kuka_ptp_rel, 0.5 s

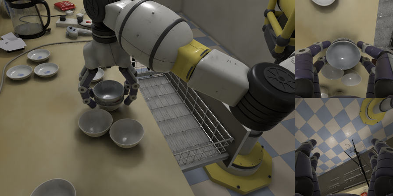R joints 32 133 -15 122 -47 89 104, 334 -647 1174, 0 0 -100, 0 100 0, 202, tips 29 -117 235, 29 116 235, -29 116 235, -29 -116 235. L joints 90 55 -78 80 -92 102 -131, 773 597 941, 0 0 -100, -91 -42 0, 97, tips 30 61 235, 29 -62 235, -29 -62 235, -29 62 235. Torso joints 564. Camera 525 1184 1492, 13 -74 -66, -97 -24 7

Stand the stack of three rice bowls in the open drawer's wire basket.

R: PTP_REL {A1 -0.05, A2 0.01, A3 0.05, A4 0.00, A5 0.01, A6 -0.01, A7 0.02}
L: PTP_REL {A1 -0.06, A2 0.02, A3 -0.01, A4 0.02, A5 0.00, A6 -0.06, A7 0.00}
L: GRIP(60.4)
L: SET_thumb({thumb_x -0.3, thumb_y -15.7, thumb_z -2.4})
L: SET_index({index_x 0.0, index_y 21.7, index_z -3.7})
L: SET_middle({middle_x 0.0, middle_y 22.1, middle_z -3.4})
L: SET_ring({ring_x 0.0, ring_y -21.2, ring_z -3.4})
